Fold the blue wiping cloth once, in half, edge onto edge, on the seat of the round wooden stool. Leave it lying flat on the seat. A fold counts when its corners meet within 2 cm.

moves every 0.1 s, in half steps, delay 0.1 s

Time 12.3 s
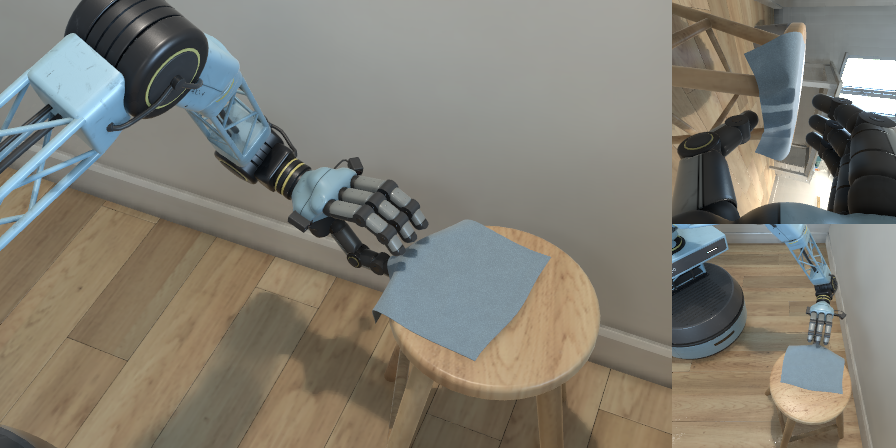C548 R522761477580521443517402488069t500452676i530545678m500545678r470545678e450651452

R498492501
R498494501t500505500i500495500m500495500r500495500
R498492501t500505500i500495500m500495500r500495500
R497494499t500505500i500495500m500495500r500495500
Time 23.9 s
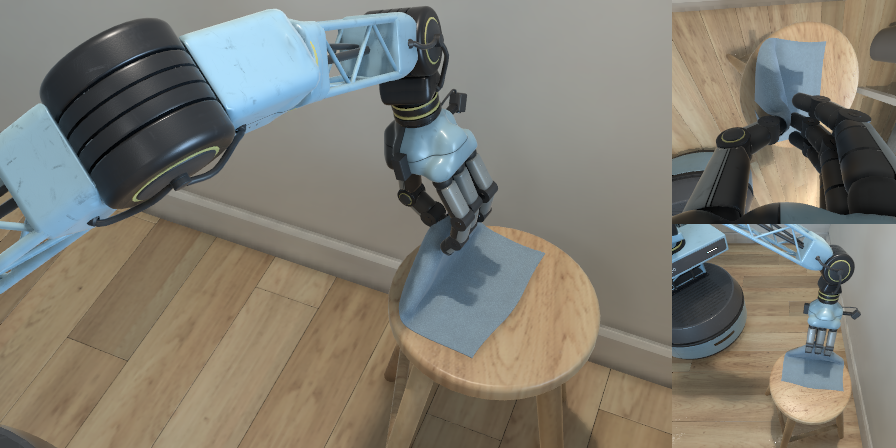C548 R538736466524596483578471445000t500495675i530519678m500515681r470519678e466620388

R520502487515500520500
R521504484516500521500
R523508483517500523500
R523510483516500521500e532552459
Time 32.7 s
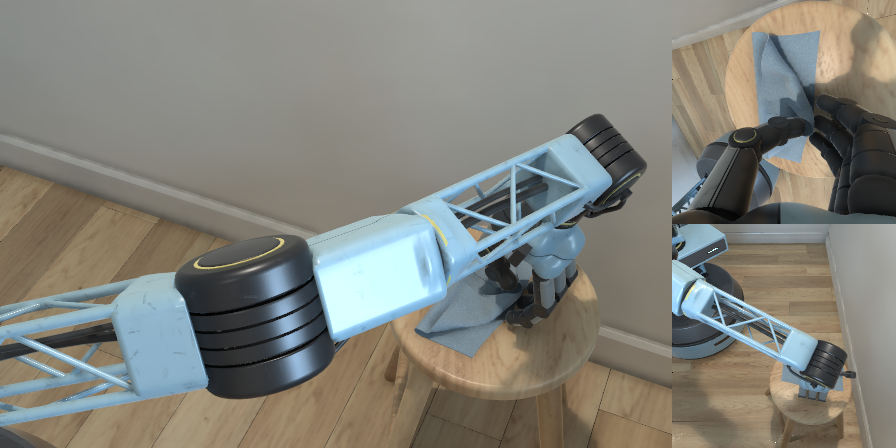C548 R555749454472594519577534446011t500516663i530550678m500550678r470550679e486660370

R507498495498500496500i500489500m500488500r500489500e502502495
R508498494i500488500m500488500r500489500
R508500494498500496500i500488500m500488500r500488500
R510502493496500495500t500500499i500488500m500488500r500488500
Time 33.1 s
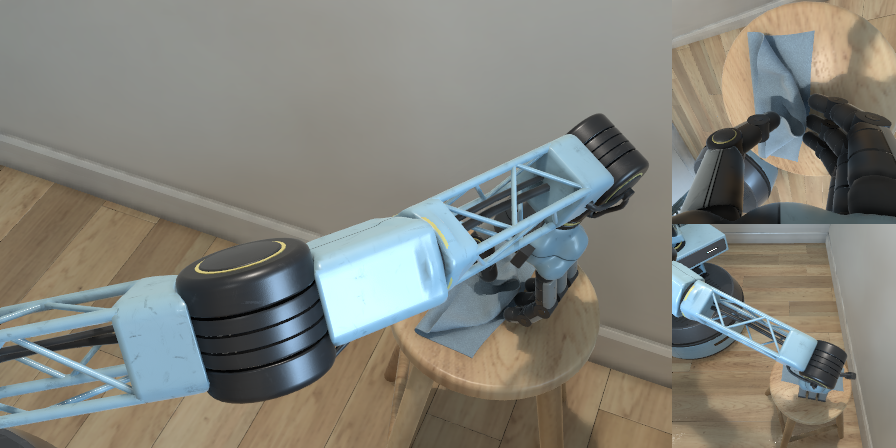C548 R557749453473595518577532446032t500482677i530538678m500538678r470538678e487660370

R508500494496500495500i500488500m500488500r500488500
R508500494498500495500i500488500m500488500r500488500
R509502491498500496500i500488500m500488500r500488500
R508502494497500497500t500506498i500499499m500498499r500499499
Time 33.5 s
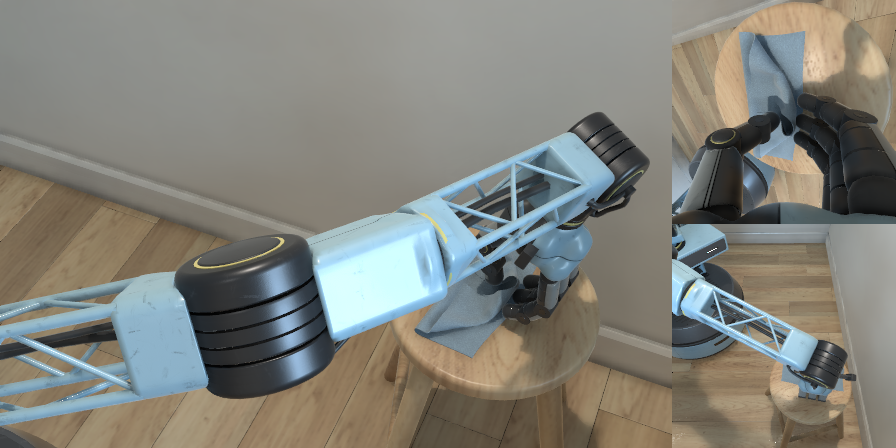C548 R558750452476596516578529445020t500482676i530526678m500526678r470526678e486659370

R507504495497500497500t500517494i500496498m500495498r500495498
R507504495498500495500t500499500i500498500m500497500r500498500
R508506494498500495500t500501500i500499500m500498500r500499500
R507506497t500504498i500495499m500495499r500495499
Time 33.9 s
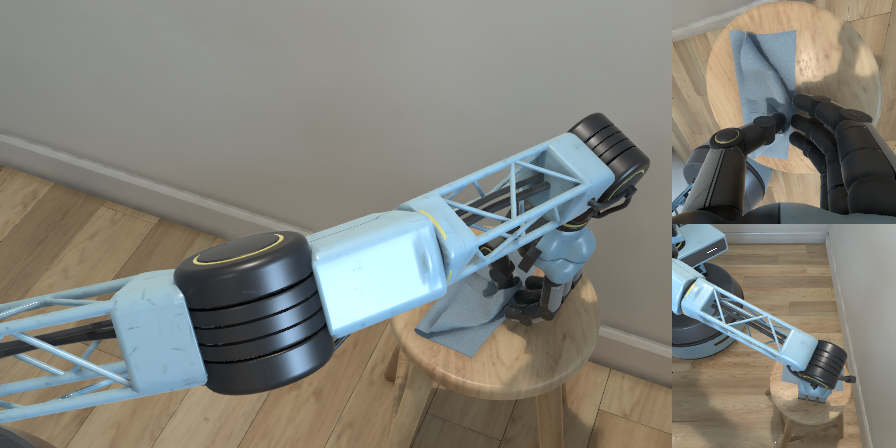C548 R560750450479597514579526444003t500491673i530518677m500517677r470518677e486658370

R505508498497500497500t500512495i500493498m500493497r500493498
R503506497496500495500t500508497i500495499m500495499r500495499
R500504500498500495500t500503500i500499500m500498500r500499500
R497504499t500500501m500498500
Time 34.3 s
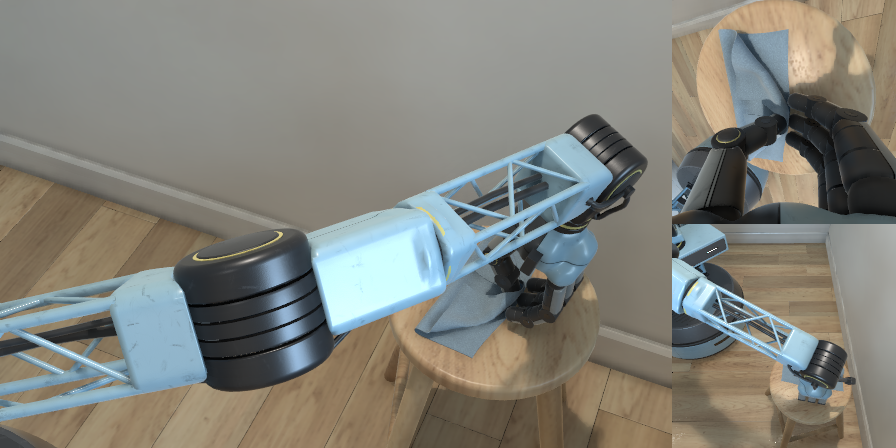C548 R562752450482598512580522444000t500493672i530512676m500515677r470513676e486658371

R498504501t500498501i500502501r500502501
R500502500t500498501m500498500
Rt500497501i500502501r500502501
Rm500499500
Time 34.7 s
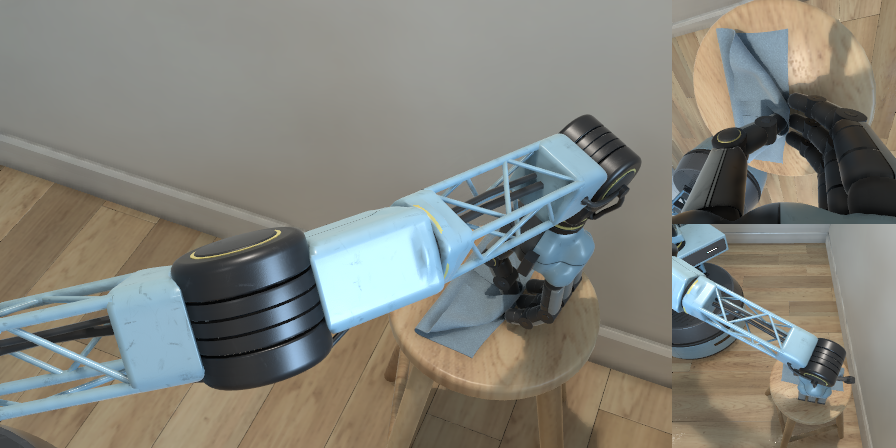C548 R562753450483598512580521444000t500492674i530514677m500515678r470514677e486657371

Rt500497502
hold
Ri500501501r500501501
hold
Rt500515491i500503501m500486494r500503501
Rt500526484i500503500
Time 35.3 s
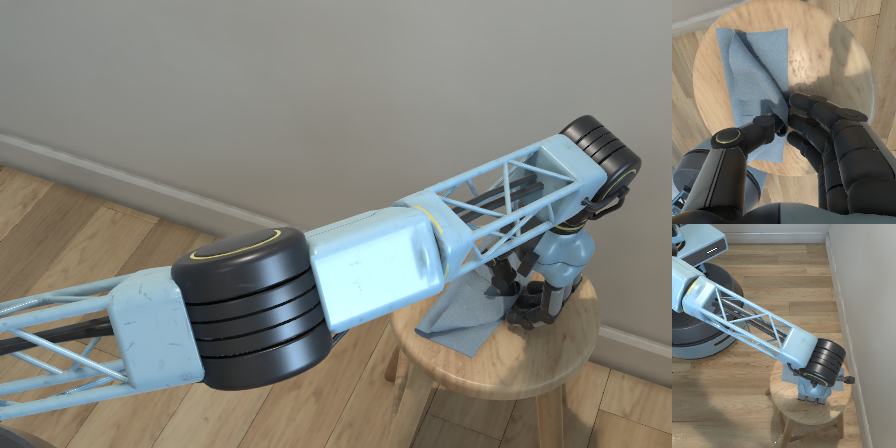C548 R562753450483598512580521444003t500488676i530516678m500514678r470516678e486657371

Rt500525484
Rt500525483m500486494
Rt500523483m500486494
hold
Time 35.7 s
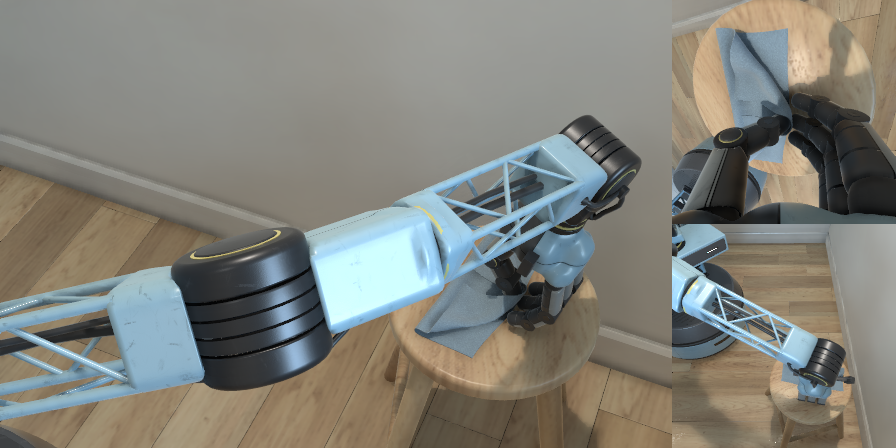C548 R562753450483598512580521444000t500497671i530518678m500517678r470518678e486657371

Rm500486494
Rm500485495
Rm500485495
Rm500485495
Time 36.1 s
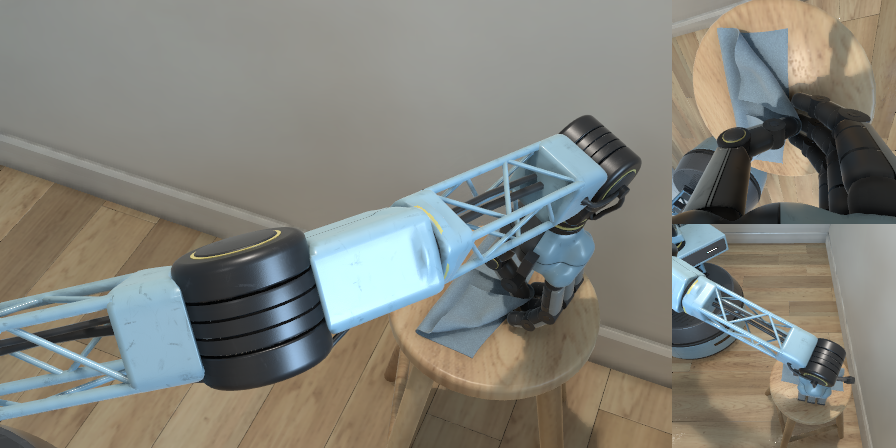C548 R562753450483598512580521444000t500507664i530519678m500522679r470518678e486657371

Rm500485495
Rm500485495
Rt500510492m500485495
R500498500
R498494501t500509492m500485495
R496488502499500498500t500510491m500485495
R495482504t500510490m500485495
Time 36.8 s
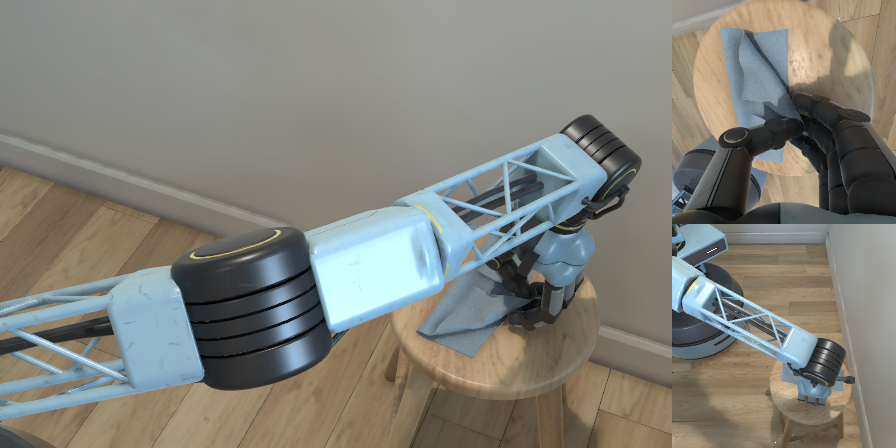C548 R561752450483598512580521444000t500510661i530519678m500524679r470518678e486657371

R492476506497500497500t500509492m500485495
R488472508497500497500
R484470509496500495500t500506493
R485470511496500495500e490472498
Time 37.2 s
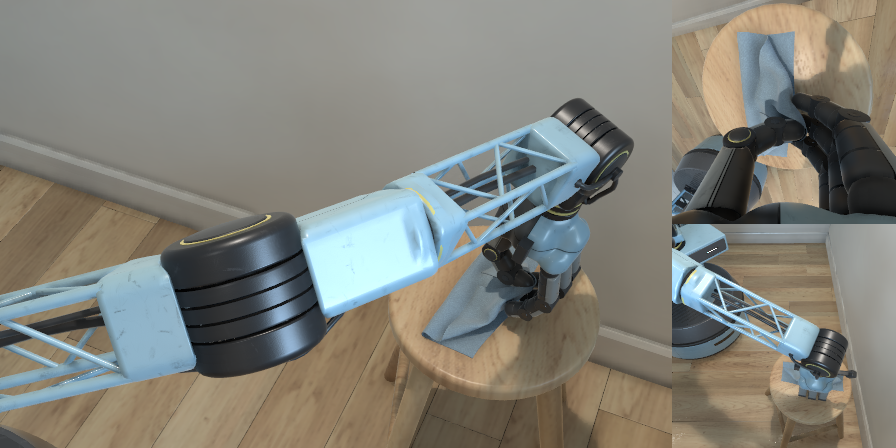C548 R560748451485598510580518443000t500513656i530519678m500524679r470518678e484652371

R482470514496500495500t500504495e488472499
R482474513495500493500t500504495m500485495
R477474517495500493500t500504495
R475476518495500493500t500505494
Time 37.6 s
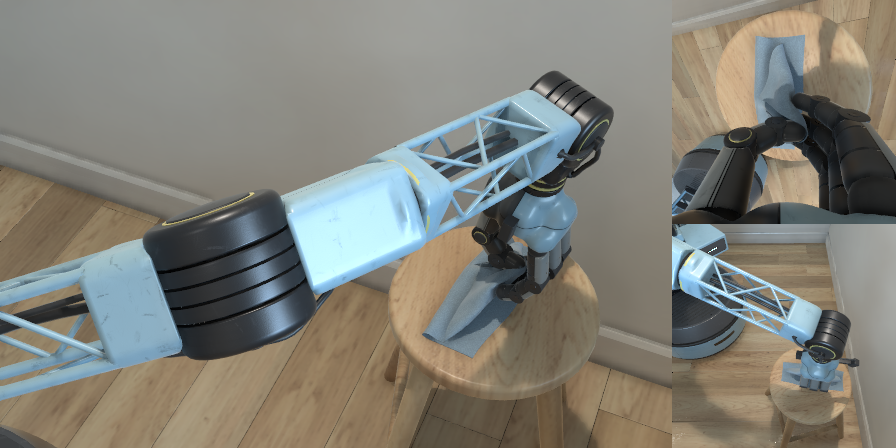C548 R556742453489599507581513443000t500514654i530519678m500523678r470518678e482646371

R473478518494500492500t500505494
R470480520494500492500t500505494m500485495
R469484523494500492500t500505494
R469492523494500492500t500505493
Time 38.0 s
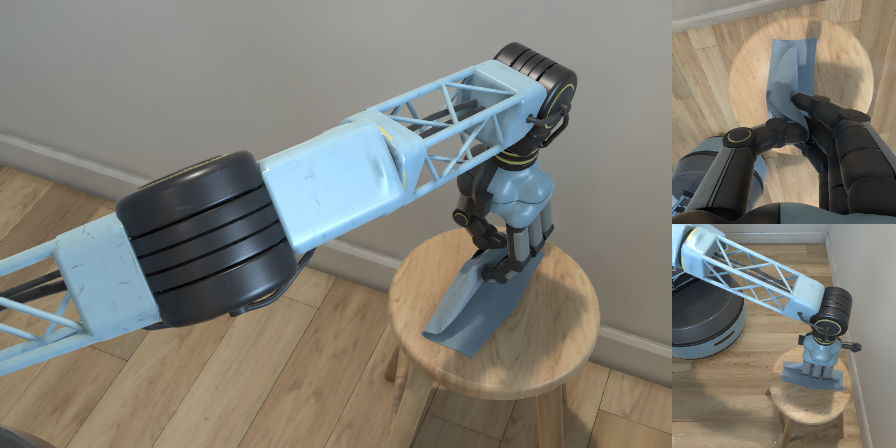C548 R551737457495600503581506442000t500516651i530519678m500522678r470518678e478637373

R469496523494500492500m500486495e484474514
R470498520493500490500t500504494m500486494e484476514
R470500520493500490500
R469500523494498492500
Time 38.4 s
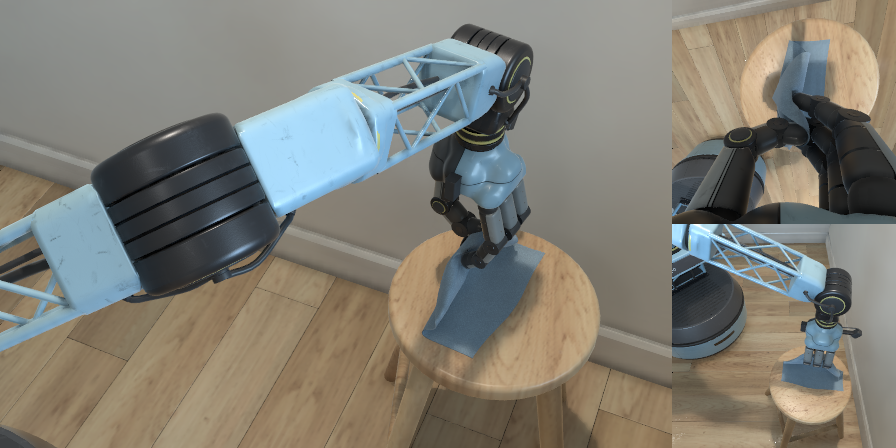C548 R544736462502600499581498442000t500516648i530519678m500519676r470518678e475631376

R469500523494500492500t500504494
R471502519493500490500t500505493m500488496
R471502519493500490500t500505494
R475504518495500493500t500505495
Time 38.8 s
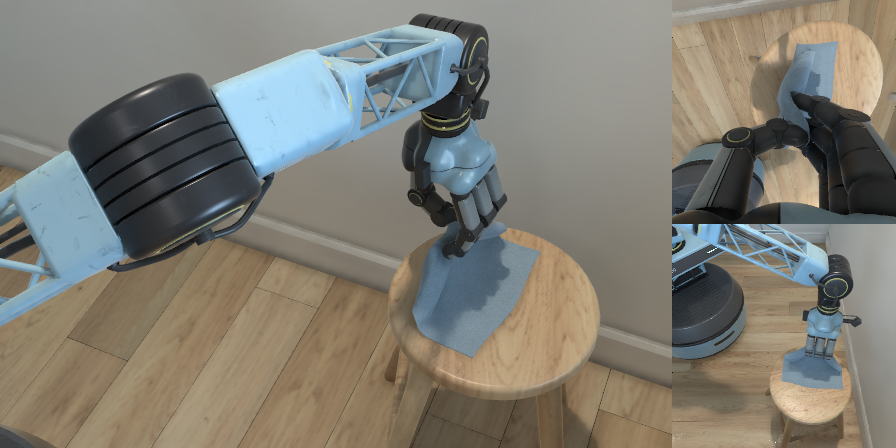C548 R538736466509599494581489443000t500516646i530519678m500517675r470518678e471626381

R480502513496500495500t500505496
R484500509496500495500t500504497
R490500507t500504498
R495500504
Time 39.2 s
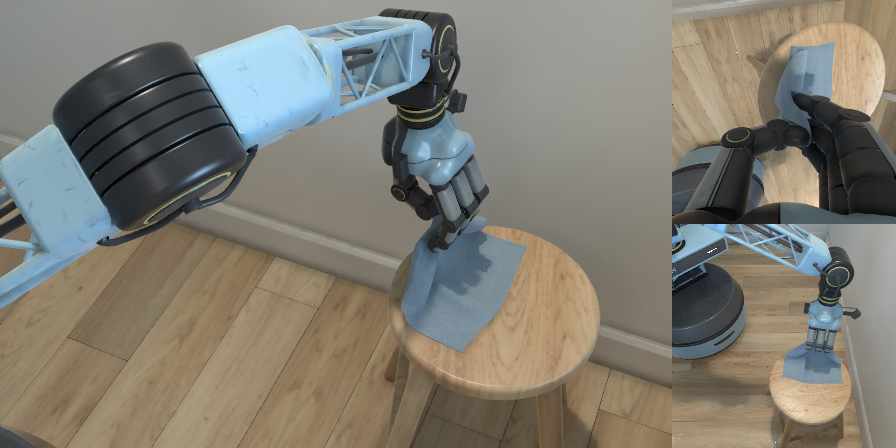C548 R534737469513599490581484443000t500516646i530519678m500518675r470518678e468622385

Rt500505494e504504498
Rt500504494
hold
Rt500504494
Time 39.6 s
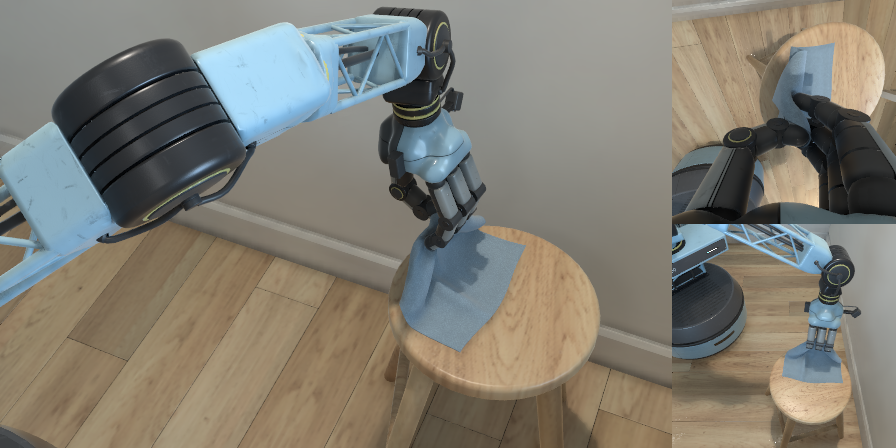C548 R533737469514599490580483443000t500516646i530519678m500518675r470518678e468623386

hold
Rt500505495
Rt500505496
Rt500504497
hold
Rt500504498
R498500501m500488496
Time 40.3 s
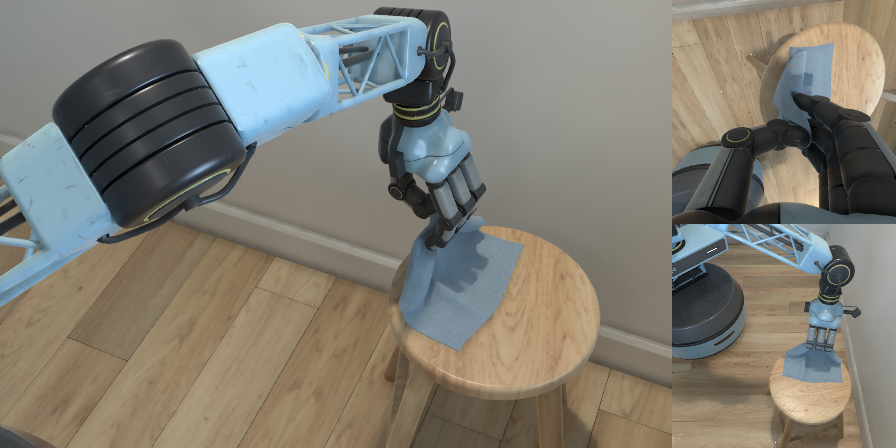C548 R533737469514599490581483443000t500516645i530519678m500517675r470518678e468623386

R495502502t500505494
R490506502501500502500t500504494
R488508503502500504500
R488510503503500503500t500504494
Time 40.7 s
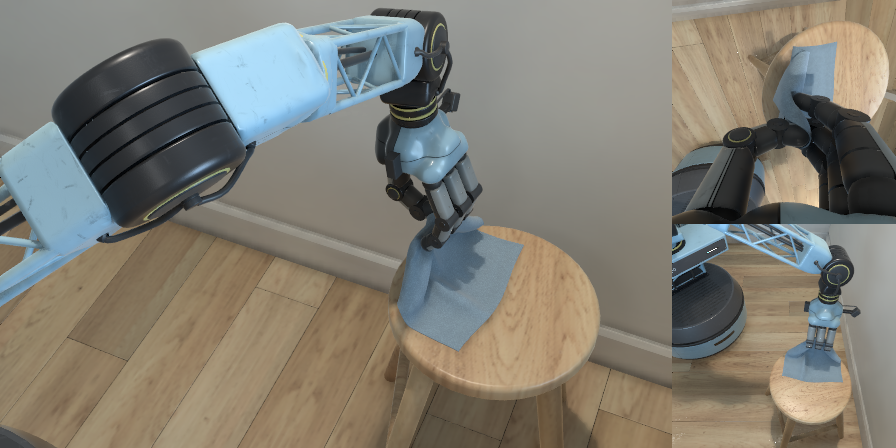C548 R532738470513599490581484443000t500516646i530519678m500517675r470518678e468623386

R488510503503500503500
R489510500502500505500t500504495
R491512500502500505500t500504496
R493512499503500503500t500504497
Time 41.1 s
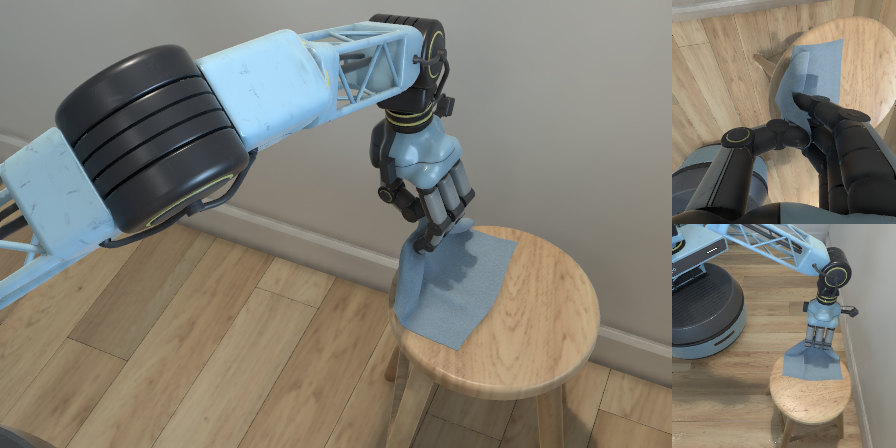C548 R529740470510599492581487443000t500516644i530519678m500517675r470518678e469623385

R495508498503500503500t500504498
R497504499t500504499
Rt500504498
Rt500504494
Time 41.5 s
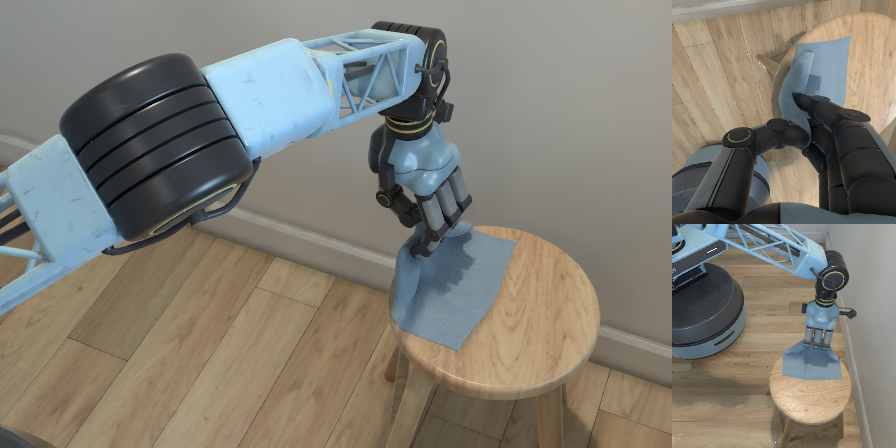C548 R528742470508599494581490443000t500516645i530519678m500517675r470518678e470624384

Rt500504494
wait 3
Rt500504496
R499500498
R503500497501498502500t500504497
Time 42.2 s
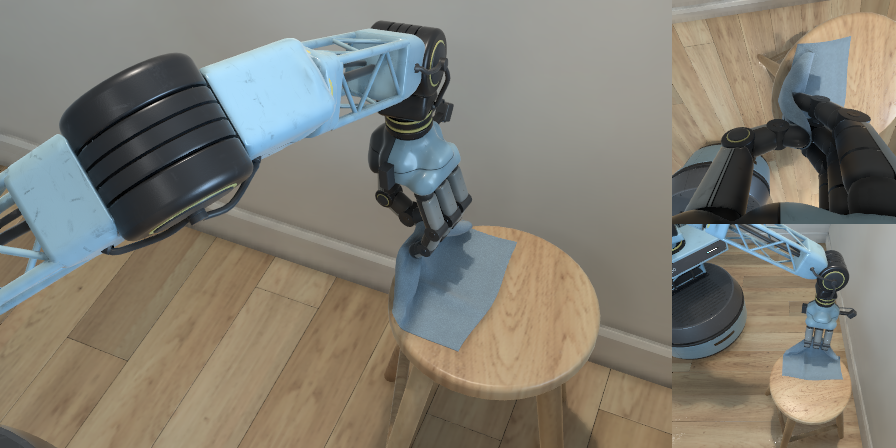C548 R528742470508599494581490443000t500517644i530519678m500517675r470518678e470624384

R506500493502498505500t500504498
R509502491506496508500t500504499
R512500488507494510500e517522470
R515502485508494512500t500504495e520528467
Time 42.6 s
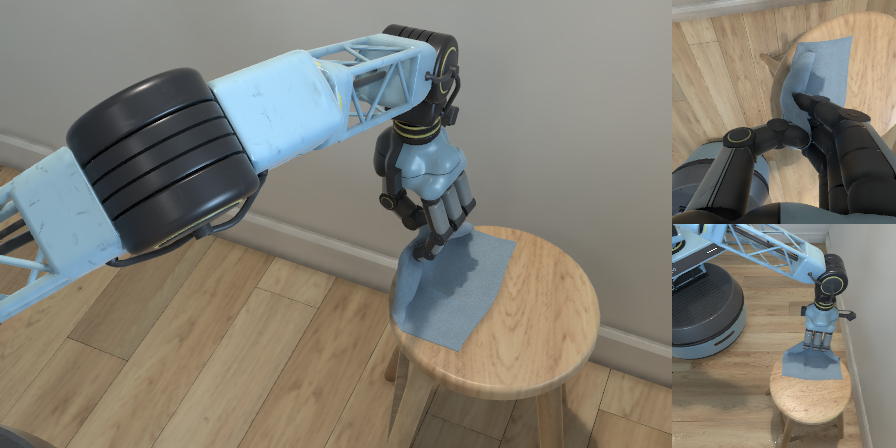C548 R529742469504600497583495445000t500516645i530519678m500517675r470518678e471626381

R517506484508494512500e521532469
R518506486508494514500
R518508486508494514500
R518508486509496511500
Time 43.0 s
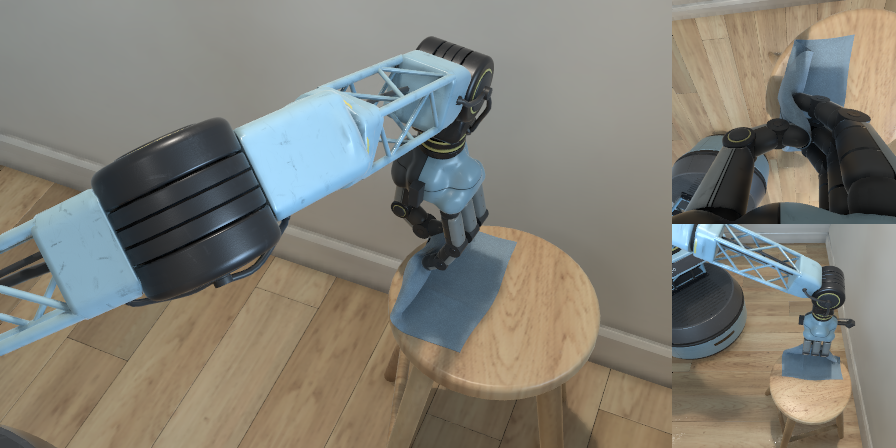C548 R533743466495600502585505448000t500516645i530519678m500517675r470518678e475632375

R516510486507496510500t500504496
R516510486507496510500
R517514488507496510500t500504497
R517512488504498509500t500504498
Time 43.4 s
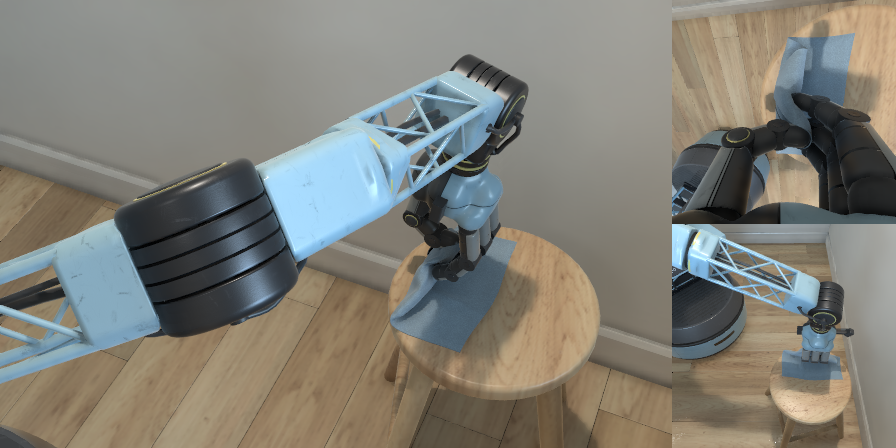C548 R536745463487599507586515452000t500517644i530519678m500517675r470518678e479639371

R514516492504498509500t500504499
R514518492504496509500
R516520491505498507500t500504495
R515518494502498505500
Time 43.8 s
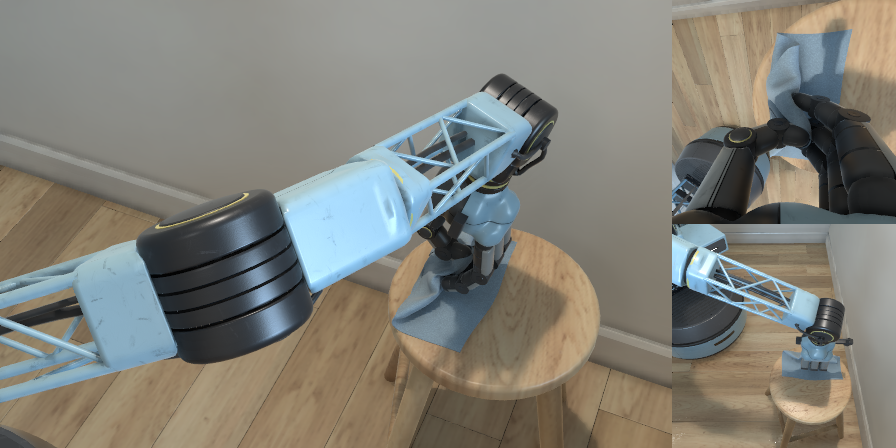C548 R539749461480598510586522454000t500517646i530519678m500518675r470518678e482645369

R512514492502498505500
R507514497t500504494
R505508498501500502500t500504495
Rt500504496
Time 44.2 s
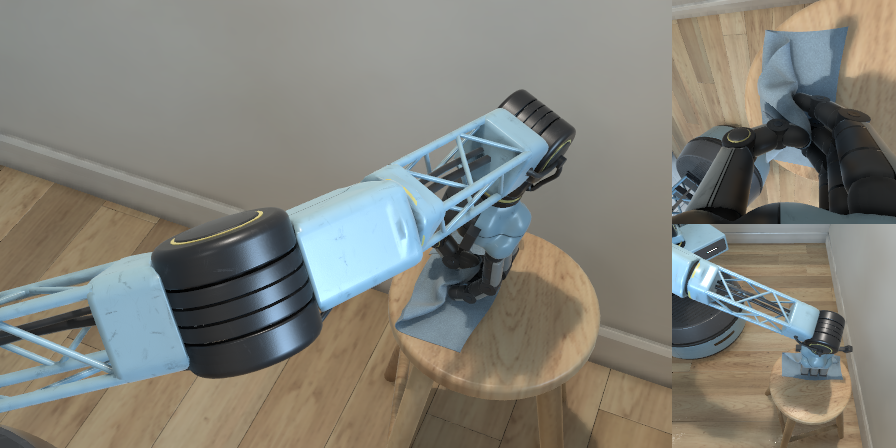C548 R541751460477597512586525455000t500516644i530519678m500517675r470518678e484650369

R502502499
Rt500504497
Rt500504498
Rt500504499
hold
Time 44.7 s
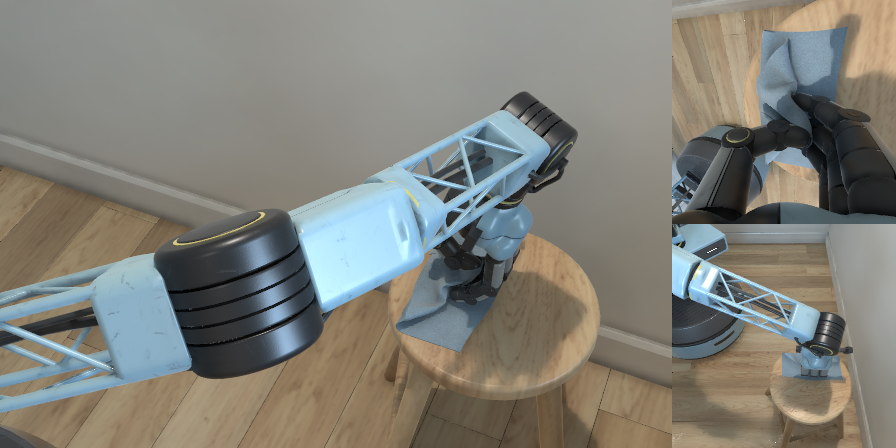C548 R542752460477597511586526455000t500517644i530519678m500517675r470518678e484651370

R498498501497500493500t500504495
R496498502494500487500e491476500
R495498504492500482500e487466506
R496502502488500479500e483460512
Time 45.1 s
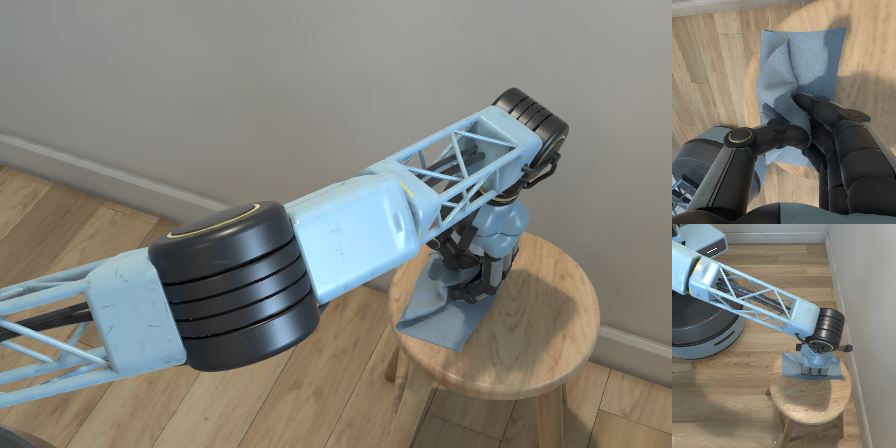C548 R541752460481598509587521455000t500516645i530519678m500517675r470518678e483649370

R495498504488500479500
R498500501492500482500t500504496
hold
R497498499498500496500t500504497
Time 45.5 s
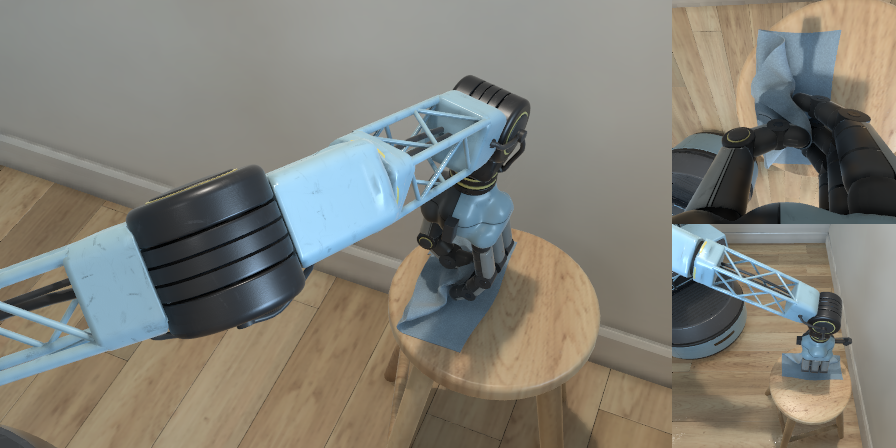C548 R541752461494600503588507454000t500517644i530519678m500517675r470518678e480641373

Rt500504498
R500498500t500504499
hold
Rt500504495
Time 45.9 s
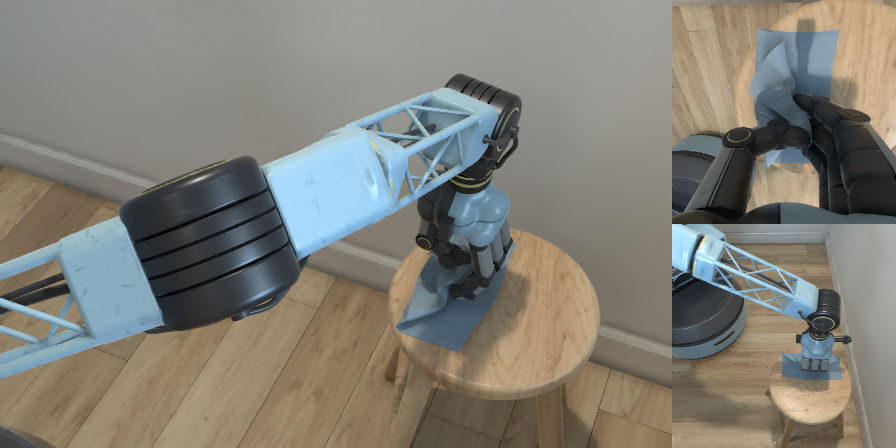C548 R541752460497600502589503454000t500517645i530519678m500517675r470518678e479640373

Rt500499499i500508500m500511503r500507499
Ri500512502m500514504r500511501
Ri500513503m500515504r500513502
Rt500500501i500514502m500515503r500514502
